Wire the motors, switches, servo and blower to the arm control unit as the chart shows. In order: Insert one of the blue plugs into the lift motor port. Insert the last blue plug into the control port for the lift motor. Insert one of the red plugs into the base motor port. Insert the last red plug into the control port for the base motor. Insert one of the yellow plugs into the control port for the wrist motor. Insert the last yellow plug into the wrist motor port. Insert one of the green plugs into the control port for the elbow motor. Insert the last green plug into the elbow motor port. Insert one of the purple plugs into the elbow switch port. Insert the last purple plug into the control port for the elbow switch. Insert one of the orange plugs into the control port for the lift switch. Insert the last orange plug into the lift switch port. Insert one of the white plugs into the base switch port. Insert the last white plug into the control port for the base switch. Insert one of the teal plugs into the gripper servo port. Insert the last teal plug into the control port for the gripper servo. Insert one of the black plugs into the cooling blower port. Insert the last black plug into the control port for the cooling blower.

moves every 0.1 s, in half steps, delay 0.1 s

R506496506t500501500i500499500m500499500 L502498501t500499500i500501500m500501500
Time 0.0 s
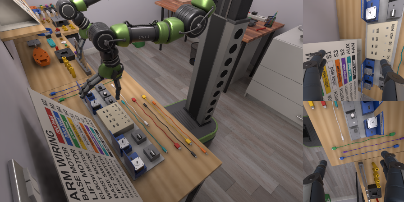C544 R425619466500600500412500453126t500425646i512574647m488574647e476533505 L453619381458588478578548541126t500575645i512426647m488426647e540561427

R499508502496506507500t500509500i500491500m500491500 L510500497501496502500t500491500i500509500m500509500
R485526498489512518500t500512500i500488500m500488500 L520504492501488504500t500488500i500512500m500512500
R485552511486526523500t500511500i500489500m500489500 L543510483505474509500t500489500i500511500m500511500
R492570530486540523500t500510499i500490499m500490499 L567514473509458514500t500489500i500511500m500511500
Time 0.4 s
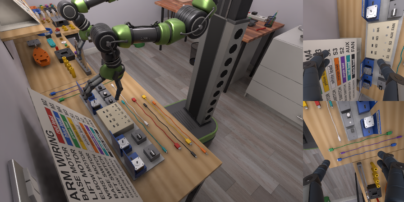C544 R422626466490599495408489463107t500437646i512561647m488561647e479542509 L458620378457587475572549549108t500563646i512438647m488438647e543564427

R513586555487554521500t500511500i500489500m500489500 L596516466512442519500t500489500i500511500m500511500
R531592574487566519500t500511500i500489500m500489500 L622516467515430523500t500489500i500511500m500511500
R555586590484572517500t500512500i500488500m500488500 L643512475520422525500t500489500i500511500m500511500
R577568600481576514500t500511500i500489500m500489500 L653506489522418525500t500489500i500511500m500511500
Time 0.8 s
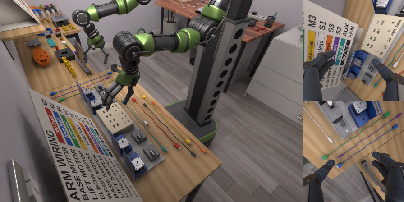C544 R426640477478597494402478497084t500449646i512550647m488550647e494565524 L476623373458584467542551575085t500552646i512450647m488450647e561575430

R599546606480576510500t500511500i500489500m500489500 L659496508526418523500t500489500i500511500m500511500
R618522606480576504500t500511500i500488500m500488500 L661486526528418525500t500489500i500512500m500512500
R636496603479574500500t500512500i500488500m500488500 L660474545532420524500t500489500i500512500m500512500
R651472598478574496500t500512500i500488500m500488500 L655462561535422525500t500488500i500512500m500512500
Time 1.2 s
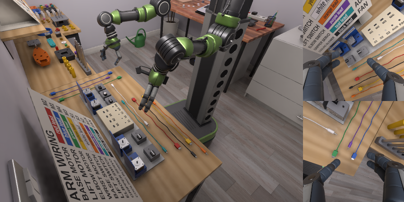C544 R446645495472596495413477544057t500462646i512536647m488536647e524583544 L505621375464585461491538592058t500538646i512463647m488463647e584584443

R652452587477568492500t500512500i500488500m500488500 L640454574536428522500t500488500i500512500m500512500
R644440573479558492500t500509500 L618450579534438521500t500487500i500513500m500513500
R614440553481544493500t500509498i500493499m500493499 L588456569528452517500t500495499i500504499m500504499
R584452535486530494500t500504500i500496500m500496500 L560464553520466511500t500486495i500511497m500511497
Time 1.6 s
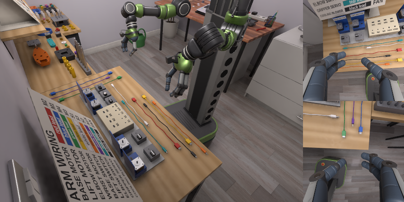C544 R472636509473596492436488576033t500475646i512525647m488525647e555585558 L527612388467588466452515586032t500525646i512476647m488476647e599586461

R548470519493518496500t500507498i500494499m500494499 L533478534512480507500t500495499i500504499m500504499
R521486508497508497500t500515495i500488497m500488497 Lt500488497i500509498m500509498
Rt500503499i500497499m500497499 Lt500504502i500498501m500498501
Rt500496502i500502501m500502501 L500500500i500498501m500498501
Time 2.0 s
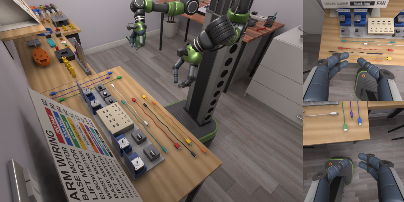C544 R478632511475596491442492581013t500486642i512516645m488516645e562584560 L531610392468589468444509582016t500516643i512483645m488483645e602585466

Ri500505502m500505502
hold
hold
L503498503
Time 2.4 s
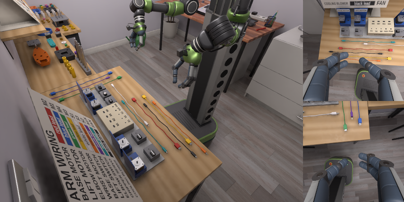C544 R478632511475596491442492581026t500478646i512521647m488521647e562584560 L531610392468589468444509582026t500522645i512480646m488480646e602585465

R503498503 L505498503
hold
hold
L502498501
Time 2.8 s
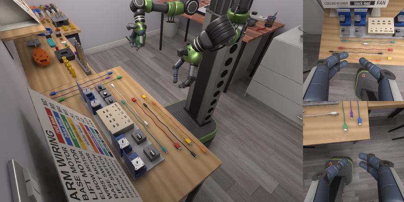C544 R478632511475596491442492581026t500478646i512521647m488521647e562584560 L532610392468589468444509582026t500522645i512480646m488480646e602585466

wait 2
B501500500
B507503503
B517509507
B529515510
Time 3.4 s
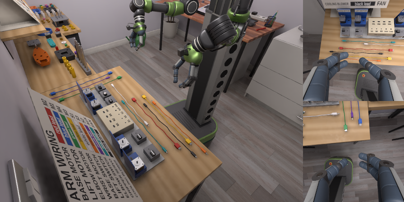C544 R476632508475596490441493580026t500478646i512521647m488521647e560584557 L532609390468589467443509582026t500522645i512480646m488480646e601585463

B539520514
B548524517
B553528520
B556529521
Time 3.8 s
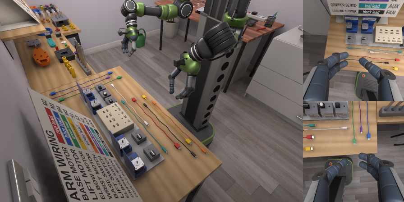C544 R462632480476596489436493577026t500478646i512521647m488521647e545584538 L524610365470589466439509578026t500522645i512480646m488480646e591585446

B557529521
B555528521
B551527519
L503498503500500500500 B544523516
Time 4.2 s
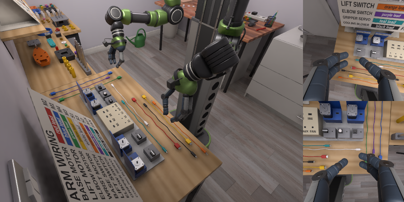C544 R450632451476596488432492573026t500478646i512521647m488521647e529584513 L518610340472589465434509575026t500522645i512480646m488480646e580585424

B536518513
B525513510
B514507505
L504494511
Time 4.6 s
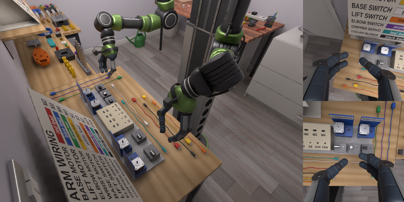C544 R445632439477596488430492571026t500478646i512521647m488521647e522584501 L516610329473589464432509573026t500522645i512480646m488480646e575585414

hold
hold
hold
hold
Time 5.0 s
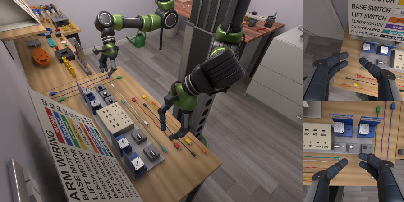C544 R446632440476596487430493571026t500478646i512521647m488521647e522584501 L517609331473589464432509573026t500522645i512480646m488480646e575585413

hold
hold
hold
hold
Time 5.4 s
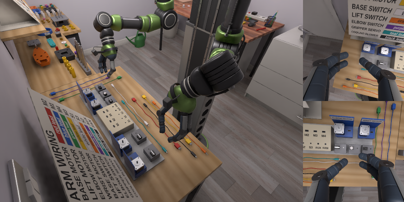C544 R446632439476596487430492571026t500478646i512521647m488521647e522584501 L516610330473589464432509573026t500522645i512480646m488480646e575585413

R489502504499502502500 L502504514502500499500
R471508501495506506500 L499514523506500500500
R441516499493510511500 L498524534510502499500
R418522500490514516500 L500526540513502500500
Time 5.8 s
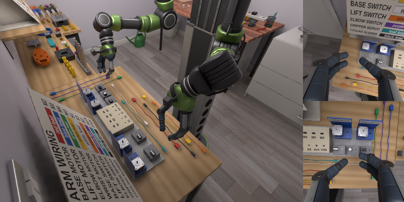C544 R439634440472595486434492574026t500478646i512521647m488521647e520584500 L516612335473591468433506574026t500522645i512480646m488480646e576585415

R390526502488518522500 L500524540513502500500
R371524504487520527500 L500520535510502499500
R359518505488520531500 L501512525
R355512505491518532500
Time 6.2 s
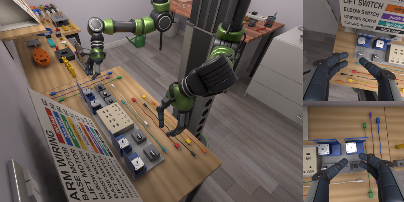C544 R419638440458589483443489581026t500478646i512521647m488521647e512585495 L516616340473592473434503575026t500522645i512480646m488480646e578584418

R354510507493518533500
R355510511495516531500
R359522512498514528500
R367536511503512522500
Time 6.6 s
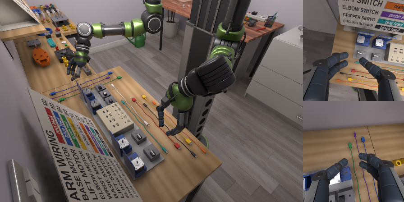C544 R389641442440579486455481587026t500478646i512521647m488521647e499586490 L516616340473593473434503575026t500522645i512480646m488480646e578584418

R380556510505510517500
R396572509508508512500
R419574508507506508500
R444568507506504505500
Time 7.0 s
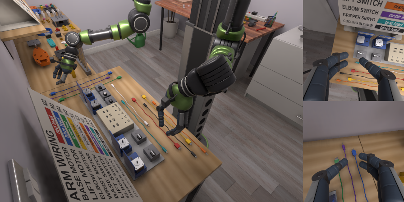C544 R372652444434575492460475588026t500478646i512521647m488521647e482583486 L516616340473593473434503575026t500522645i512480646m488480646e578584418

R470550505505504503500
R488534502
R498518501
hold
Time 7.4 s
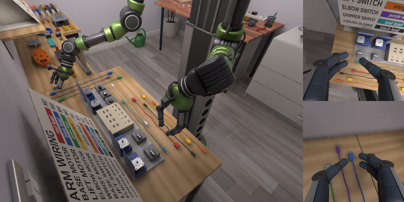C544 R368660444433574495462472588026t500478646i512521647m488521647e476581484 L516616340473593473434503575026t500522645i512480646m488480646e578584418

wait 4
R502498499
L502500499
hold
R502498499
hold
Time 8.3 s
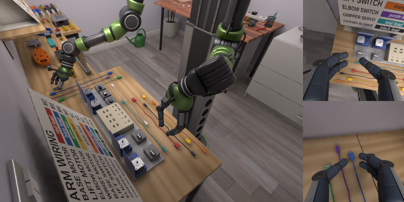C544 R368660444433574495462472588026t500478646i512521647m488521647e475580484 L516616340473593473434503575026t500522645i512480646m488480646e578584418

hold
R496508499500496500500
R489518499500492500500
R482534497500486500500
R480542496500484500500 L500498500
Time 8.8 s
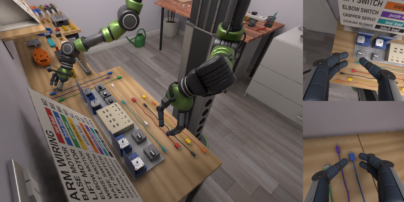C544 R365664443434574491457472586026t500478646i512521647m488521647e471579483 L516616340473593473434503575026t500522645i512480646m488480646e578584418

R482542497498488501500
R489536499498492501500
R496526501500498500500
R501516502
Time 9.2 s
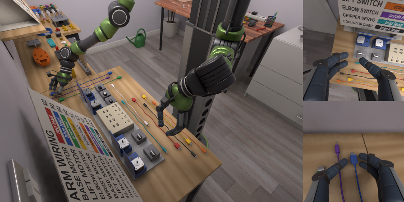C544 R363670443434574488454473584026t500478646i512521647m488521647e460574481 L516616340473593473434503575026t500522645i512480646m488480646e578584418

R502508501
hold
hold
hold
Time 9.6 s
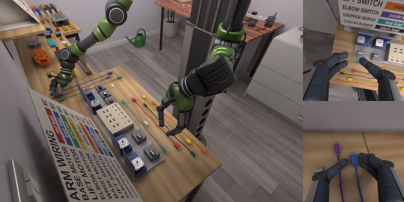C544 R363671443434574488454473584025t500479645i512521647m488521647e459572481 L516616340473593473434502575026t500522645i512480646m488480646e578584418

Rt500503500i500496500m500496500
Rt500504501i500495500m500495500
Ri500495500m500495500
Rt500504501i500495500m500495500
Rt500505500i500495500m500495500
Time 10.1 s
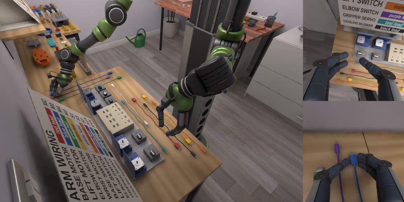C544 R363671443434574488454473584016t500483645i512516647m488517647e459572481 L516616340473593473434503575026t500522645i512480646m488480646e578584418

Rt500505500i500495500m500497500
Rt500500499i500494500m500500499
Rt500499500i500494500
Ri500494500m500499499
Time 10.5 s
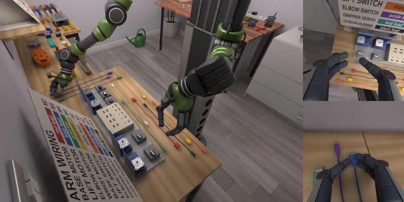C544 R363671443434574488454473584011t500485646i512511647m488516647e458572481 L516616340473593473434503575026t500522645i512480646m488480646e578584418

Ri500494500
Rt500509496i500494496m500492497
Rt500519491i500488493m500484494
R502500501t500526486i500483490m500478491
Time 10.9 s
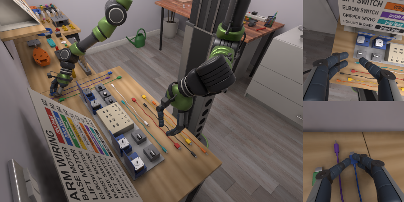C544 R363671443434574488454472584001t500490643i512502644m488514646e458572481 L516616340473593473434503575026t500522645i512480646m488480646e578584418

Rt500517492i500490495m500484494
hold
Rt500517491i500490495m500482492
Rt500520489i500488494m500479491
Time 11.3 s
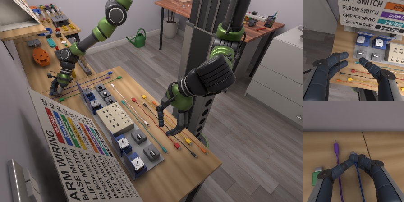C544 R363671443434574488454472584000t500492643i512500643m488514646e459572481 L516616340473593473434503575026t500522645i512480646m488480646e578584418

R502494499
R502484499
R502468499m500479490
R502456501t500514493i500492496m500482493
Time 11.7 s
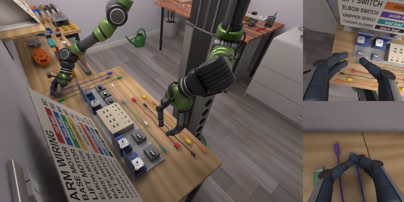C544 R363669443434574488454472584000t500494642i512499643m488515647e461574481 L516616340473593473434503575026t500522645i512480646m488480646e578584418

R503456503t500511494i500494497m500484493
R503466503
R502480501m500484493 L502500501
hold
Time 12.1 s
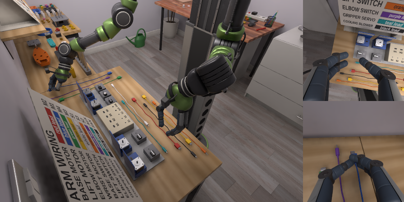C544 R363663443434574488454472584000t500494642i512499643m488514647e466577483 L516616340473593473434503575026t500522645i512480646m488480646e578584418

hold
hold
R498484499502496506500
R493468496506494513500
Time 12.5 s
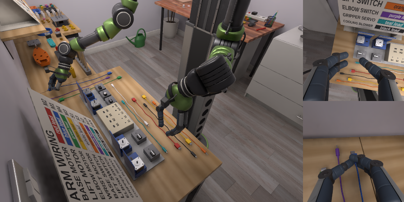C544 R363662443434574488453472584000t500494642i512499643m488514647e467577483 L516616340473593473434503575026t500522645i512480646m488480646e578584418

R487442491509490522500
R481418487514486531500
R481388487519484540500
R483366486520484546500
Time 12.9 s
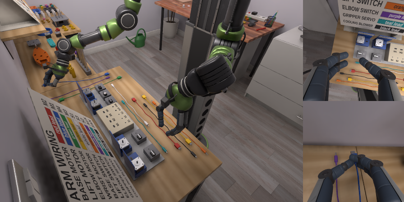C544 R359649441423563488453457577000t500494642i512499643m488514647e474580483 L516616340473593473434503575026t500522645i512480646m488480646e578584418

R493354490521486548500t500513494i500493497m500483493
R502350493521488548500t500515492i500491495m500481491
R512350498518492547500t500518490i500489494m500479490
R520352502517494543500t500519489i500488493m500478489
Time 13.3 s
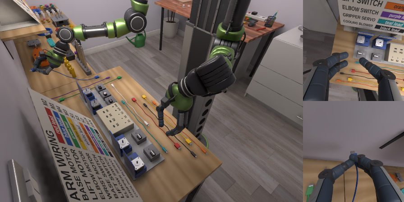C544 R359622440409540488463436567000t500494642i512499643m488514647e485583485 L516616340473593473434503575026t500522645i512480646m488480646e578584418

R533364511520494538500
R549382523522496531500
R569412540527496521500
R587438553533498513500
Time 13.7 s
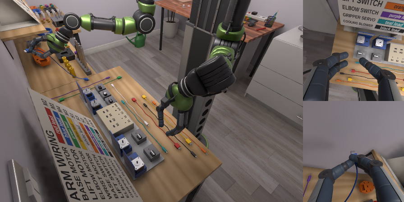C544 R366600443403524489474421556000t500494642i512498643m488514647e496585489 L516616340473593473434503575026t500522645i512480646m488480646e578584418

R602464565540498502500
R608482574546500494500
R606494574551502489500
R602498573557502487500
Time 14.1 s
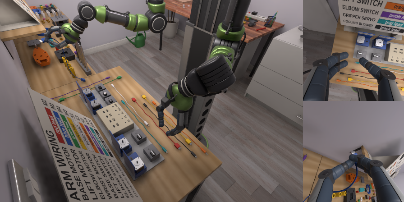C544 R385595455404527495472410532000t500494642i512498643m488514647e511586494 L516616340473593473434503575026t500522645i512480646m488480646e578584418

R597496571562502485500
R595494571565504486500
R598494575567506486500
R603494577565504488500
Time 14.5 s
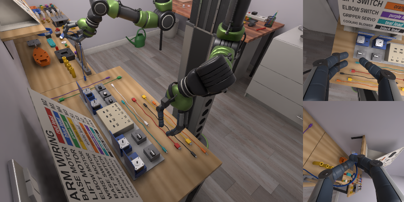C544 R402595467407535508464407497000t500494642i512498643m488514647e521584500 L516616340473593473434503575026t500522645i512480646m488480646e578584418

R612498579566498490500
R615504576564492491500
R615510567563484493500
R609512550559476495500
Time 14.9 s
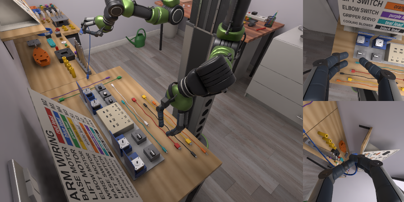C544 R422595480408536518460417460000t500494642i512498643m488515647e534579513 L516616340473593473434503575026t500522645i512480646m488480646e578584418

R598516518551466495500
R587516484540456494500
R578524447529448493500
R576530420520442492500t500516491i500490495m500479490
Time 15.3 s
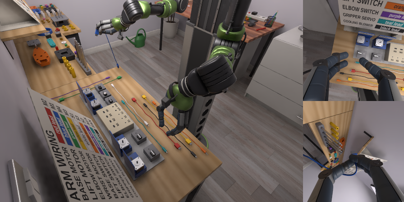C544 R439597479407536504472433431000t500494642i512498643m488515647e536570534 L516616340473592473434502575026t500522645i512480646m488480646e578584418

R576532406517438493500t500518490i500488494m500477490
R576532401512434492500
R574530400510432493500m500477489
R573524398506432494500
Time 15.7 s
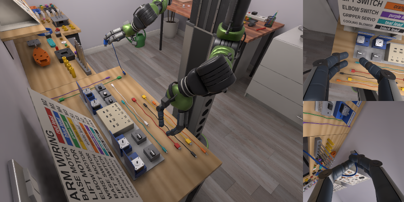C544 R452603461413540471499441419000t500494642i512498643m488514648e515567547 L516616340473593473434503575026t500522645i512480646m488480646e578584418

R573518396503432495500t500519489
R574514394501430496500
R577514395499430498500
R581514396500432500500
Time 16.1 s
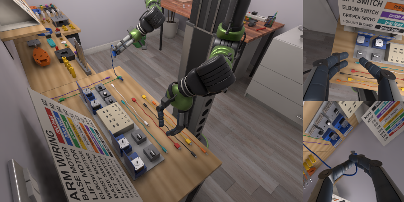C544 R465606442433543439531442425000t500494642i512498643m488514648e501567548 L516616340473593473434503575026t500522645i512480646m488480646e578584418

R583516395499434504500
R584520391499438509500
R584526386496440516500
R586530384495444518500
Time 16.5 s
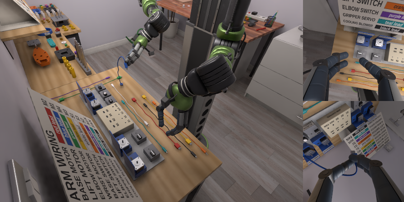C544 R482610419462539416564445446000t500494642i512498643m488514648e494571541 L516616340473593473434503575026t500522645i512480646m488480646e578584418

R588534383495448518500
R590538385495450518500
R589544387497454518500
R587550388498456515500
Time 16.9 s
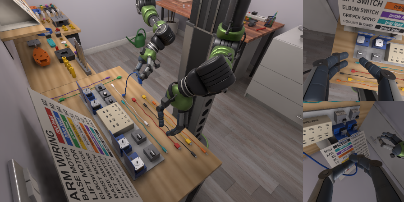C544 R496616400482534408581452466000t500494642i512498643m488514648e494578527 L516616340473593473434503575026t500522645i512480646m488480646e578584418

R581554387500460513500
R571554390501464510500
R546554396504472511500
R513554406507482515500
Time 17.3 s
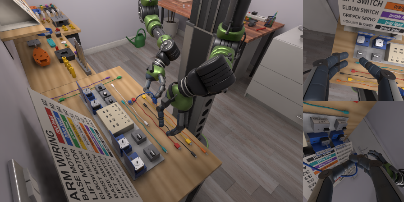C544 R509626381500534406590458485000t500494642i512498643m488514648e500584512 L516616340473593473434503575026t500522645i512480646m488480646e578584418

R465554421512496517500
R426554435514506519500
R392554449518514519500
R375552461519518521500
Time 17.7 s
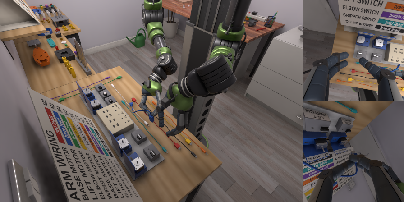C544 R495637367494542410594472480000t500494642i512498643m488514648e505586498 L516616340473593473434503575026t500522645i512480646m488480646e578584418

R368550471520520519500
R373550480520518517500
R394552489517516514500
R417554496512512511500
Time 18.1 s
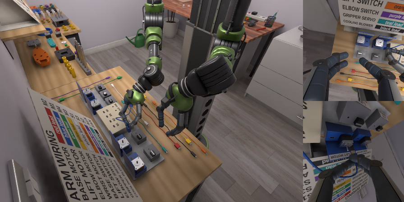C544 R474647364481551416594484469000t500494642i512498643m488514648e505586487 L516616340473593473434502575026t500522645i512480646m488480646e578584418

R450552501508508506500
R473548502
R490536503502504501500
R497526503t500514493i500492496m500481491
